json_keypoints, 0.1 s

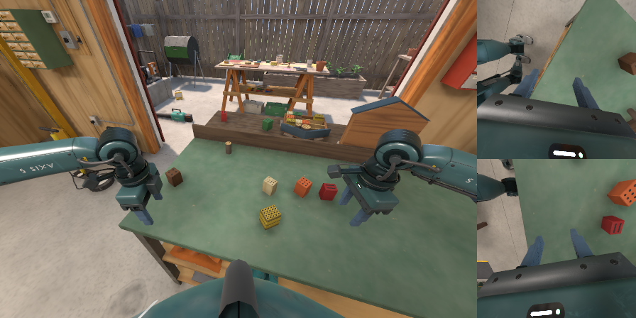R 369 -297 190, 1 0 -100, 100 1 1, 53. L 382 236 185, 0 0 -100, 100 5 0, 68. Base. Head 0 40. Camera 114 0 585, 77 0 -64, 0 -100 0
{"right": {"points": [368.1, -297.2, 309.8, 332.7, -297.6, 189.5, 405.3, -296.9, 190.1]}, "left": {"points": [382.0, 236.0, 304.8, 426.1, 238.6, 184.7, 337.8, 234.0, 184.8]}, "base": [0.0, 0.0, 0.000], "head": [0.001, 0.696]}

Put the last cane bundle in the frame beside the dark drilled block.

{"right": {"points": [356.4, -328.3, 309.9, 320.9, -328.7, 189.7, 393.6, -328.0, 190.2]}, "left": {"points": [390.3, 181.9, 296.4, 432.7, 186.5, 176.4, 347.9, 177.6, 176.5]}}
